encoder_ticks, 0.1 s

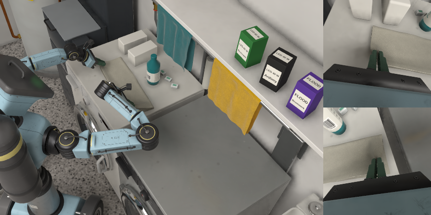R joints 99 77 -86 136 63 -108 102, 375 -403 57, 39 -47 -79, -77 -64 1, 4. L joints 91 -8 -89 43 -91 44 1, 643 -166 35, 47 -57 -68, -77 -64 0, 6. Torso joints 116. Camera -727 -746 1422, 63 11 -77, 21 -98 3
3169,2923,1066,3596,2767,822,3203,4,3081,1959,1037,2541,1015,2546,2059,6,116

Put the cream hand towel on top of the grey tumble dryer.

3169,2923,1066,3596,2767,822,3203,5,3071,1967,1029,2554,1005,2535,2069,6,116
